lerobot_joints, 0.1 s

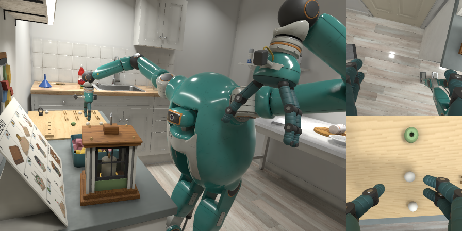R joints 78 116 -95 83 -63 65 -101, 301 -676 70, 0 0 -100, -20 -98 0, 61, tips 0 -40 146, 12 38 147, -12 38 147. L joints 116 124 -68 117 -67 99 -67, 325 453 339, 30 0 -95, 0 -100 0, 126, tips 0 75 145, 12 -74 147, -12 -74 147. Torso joints 456. Base. Camera 738 708 451, -60 -77 -23, -80 59 10
{"right_j1.pos": 77.7, "right_j2.pos": 115.7, "right_j3.pos": -95.0, "right_j4.pos": 82.8, "right_j5.pos": -63.4, "right_j6.pos": 65.0, "right_j7.pos": -101.1, "right_grip.pos": 49, "right_thumb_x.pos": 0.0, "right_thumb_y.pos": -40.2, "right_thumb_z.pos": 145.7, "right_index_x.pos": 11.5, "right_index_y.pos": 38.4, "right_index_z.pos": 146.7, "right_middle_x.pos": -11.5, "right_middle_y.pos": 38.4, "right_middle_z.pos": 146.6, "left_j1.pos": 116.4, "left_j2.pos": 124.4, "left_j3.pos": -68.2, "left_j4.pos": 116.7, "left_j5.pos": -66.6, "left_j6.pos": 99.3, "left_j7.pos": -67.0, "left_grip.pos": 100, "left_thumb_x.pos": 0.0, "left_thumb_y.pos": 75.1, "left_thumb_z.pos": 145.4, "left_index_x.pos": 11.5, "left_index_y.pos": -74.1, "left_index_z.pos": 146.5, "left_middle_x.pos": -11.5, "left_middle_y.pos": -74.1, "left_middle_z.pos": 146.5, "t1.pos": 456.0, "forward.pos": 0.0, "left.pos": 0.0, "turn_left.pos": 0.0}

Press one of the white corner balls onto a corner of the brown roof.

{"right_j1.pos": 76.3, "right_j2.pos": 114.3, "right_j3.pos": -96.4, "right_j4.pos": 80.8, "right_j5.pos": -62.0, "right_j6.pos": 62.7, "right_j7.pos": -103.1, "right_grip.pos": 49, "right_thumb_x.pos": 0.0, "right_thumb_y.pos": -40.4, "right_thumb_z.pos": 145.7, "right_index_x.pos": 11.5, "right_index_y.pos": 38.2, "right_index_z.pos": 146.8, "right_middle_x.pos": -11.5, "right_middle_y.pos": 38.2, "right_middle_z.pos": 146.6, "left_j1.pos": 116.4, "left_j2.pos": 124.4, "left_j3.pos": -68.2, "left_j4.pos": 116.7, "left_j5.pos": -66.7, "left_j6.pos": 99.3, "left_j7.pos": -67.0, "left_grip.pos": 100, "left_thumb_x.pos": 0.0, "left_thumb_y.pos": 75.1, "left_thumb_z.pos": 145.4, "left_index_x.pos": 11.5, "left_index_y.pos": -74.1, "left_index_z.pos": 146.5, "left_middle_x.pos": -11.5, "left_middle_y.pos": -74.1, "left_middle_z.pos": 146.5, "t1.pos": 456.0, "forward.pos": 0.0, "left.pos": -0.2, "turn_left.pos": 0.0}
